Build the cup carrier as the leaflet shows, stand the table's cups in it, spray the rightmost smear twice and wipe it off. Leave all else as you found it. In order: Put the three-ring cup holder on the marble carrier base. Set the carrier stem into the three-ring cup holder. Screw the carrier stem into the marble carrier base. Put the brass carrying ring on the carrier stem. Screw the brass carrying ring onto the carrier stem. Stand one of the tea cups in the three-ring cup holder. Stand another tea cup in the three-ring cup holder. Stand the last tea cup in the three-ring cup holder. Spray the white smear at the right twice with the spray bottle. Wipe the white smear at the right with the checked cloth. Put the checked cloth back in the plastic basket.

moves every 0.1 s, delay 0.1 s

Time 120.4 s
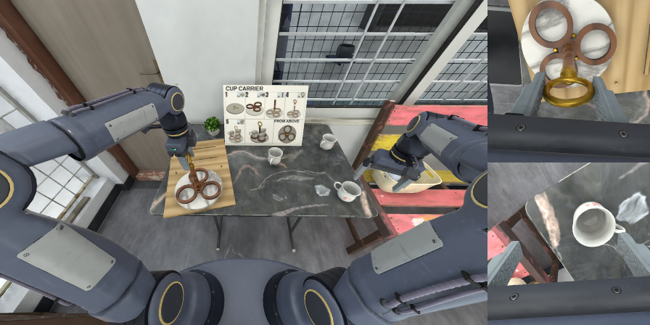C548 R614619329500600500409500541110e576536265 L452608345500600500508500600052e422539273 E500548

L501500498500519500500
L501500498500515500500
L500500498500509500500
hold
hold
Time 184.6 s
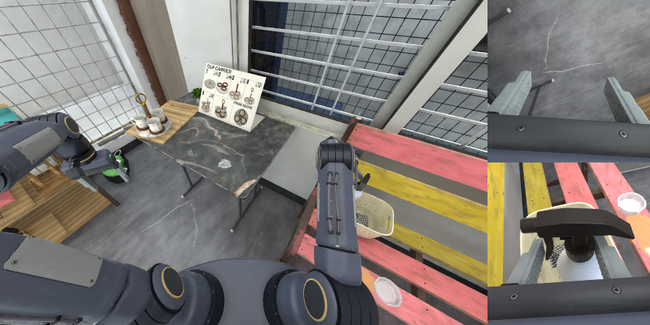C548 R636660354562552442431500427057e567589329 L386619329500600500409500458084e416539259 E500548

R499539498500500500500
R499533498
R499526499
R500517499
R500511498
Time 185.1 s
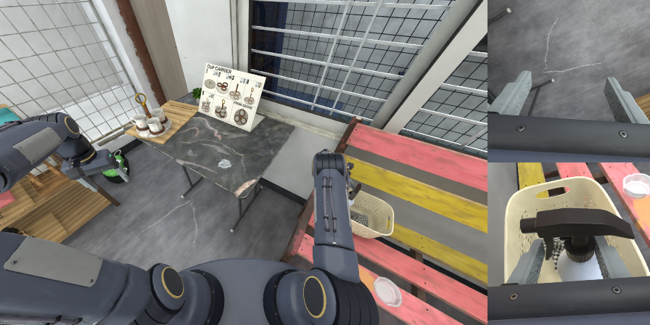C548 R636678353562552441431500427057e568602332 L386619329500600500409500458084e416539259 E500548

R500505499
hold
hold
hold
R499501500499500499500
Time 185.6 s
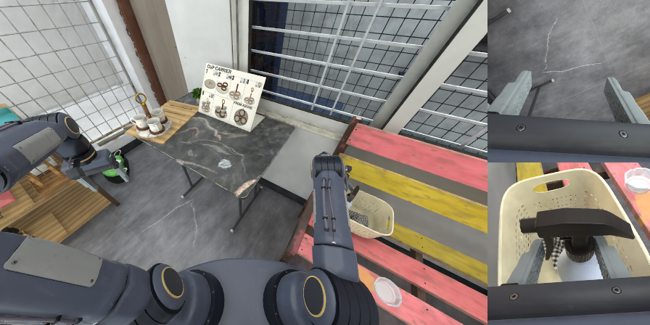C548 R636682353562552442431501427057e569604333 L386619329500600500409500458084e416539259 E500548

R498505501498500499500
R498510502497499499500
R499512503498499499500
R499513501499500499500
R500511500
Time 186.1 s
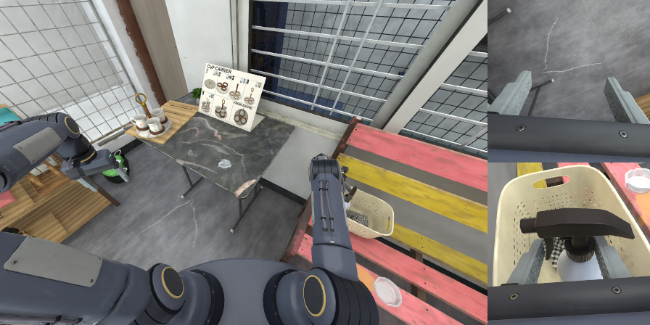C548 R636685354563550441432499427057e568610333 L386619329500600500409500458084e416539259 E500548

R500508499
R500505499
R500502499
hold
hold
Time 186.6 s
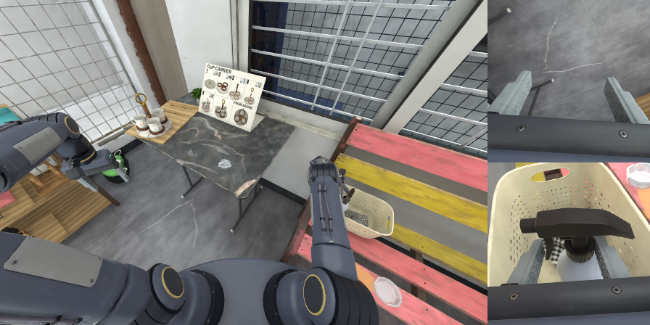C548 R636689355563549440432500427057e569614334 L386619329500600500409500458084e416539259 E500548

R500499499
hold
hold
hold
hold
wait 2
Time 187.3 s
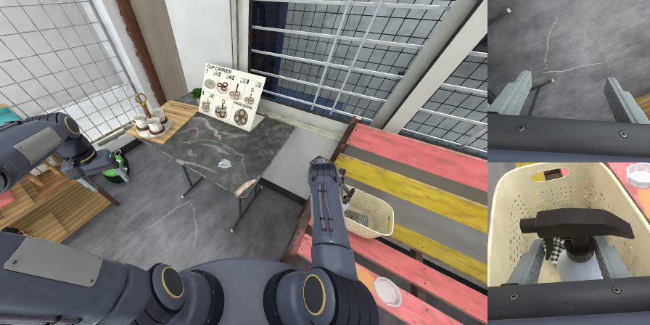C548 R635689355563549440432500427056e569614333 L386619329500600500409500458084e416539259 E500548

hold
R500499499500500500523
hold
hold
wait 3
R499500500
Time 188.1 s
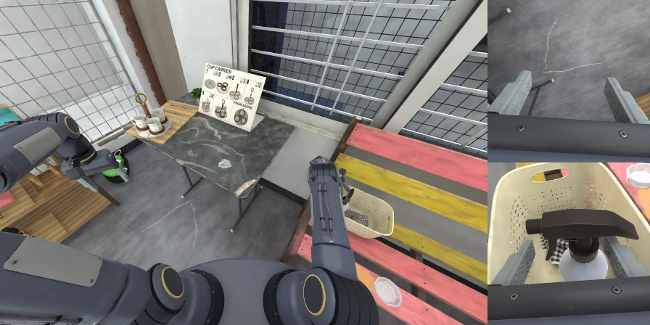C548 R635689354563549440432500427079e569614333 L386619329500600500409500458084e416539259 E500548

R495500503
R490498507
R483495514
R479490519
R478484520501501500500
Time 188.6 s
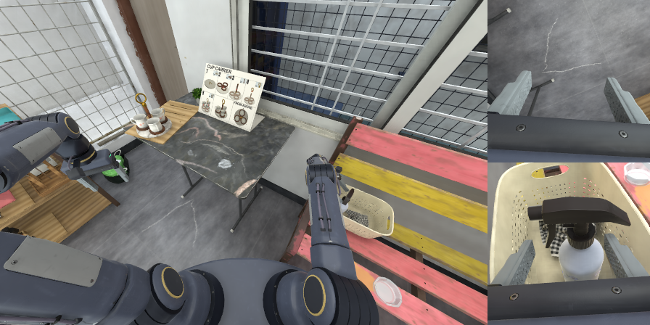C548 R630688359563549440432500427079e568615334 L386619329500600500409500458084e416539259 E500548

R482477516502504500500
R490472504504510502500
R500470492507516504500
R512467480510524506500
R519465473512529507500
